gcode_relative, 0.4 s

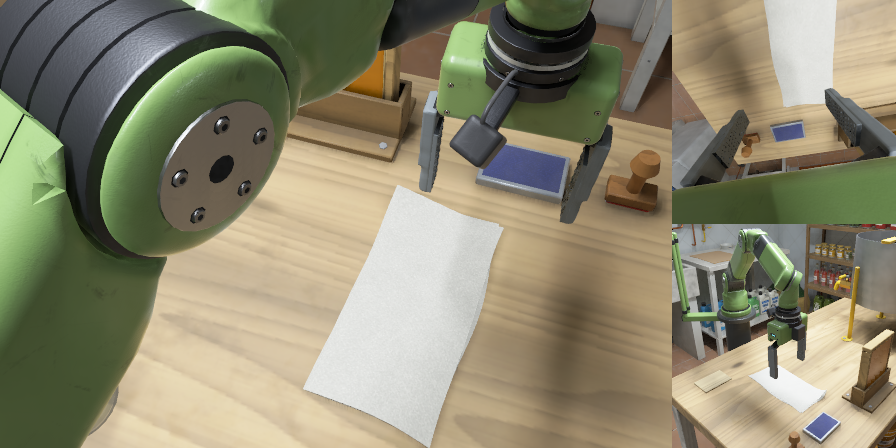R 490 205 992, 0 0 -100, -73 68 0, 104. Camera 241 -52 1414, 22 54 -81, 91 -42 -3

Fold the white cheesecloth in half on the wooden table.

M2
